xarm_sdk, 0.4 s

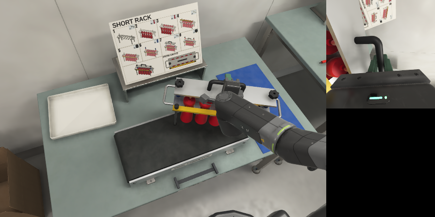R 638 -152 379, 73 -60 -31, 25 -19 95, 16. Base. Camera 304 332 1082, 43 -26 -87, -51 -86 1
arm.set_servo_cartesian([638.0, -151.5, 379.4, 108.3, 0.3, 50.8])
arm.set_gripper_position(122)
base.move(0.0, 0.0, 0.0)

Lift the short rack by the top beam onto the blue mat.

arm.set_servo_cartesian([629.8, -205.1, 386.0, 108.3, 0.3, 41.2])
arm.set_gripper_position(0)
base.move(-0.1, 0.0, 0.0)
